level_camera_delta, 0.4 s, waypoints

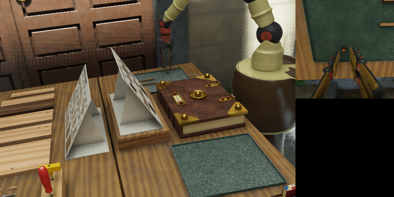R 65 796 1983, 0 100 0, -98 0 -22, 26. Base. Camera 1720, -3 46 89, 100 7 0

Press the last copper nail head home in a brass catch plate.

R503530501500499500499 B500500500
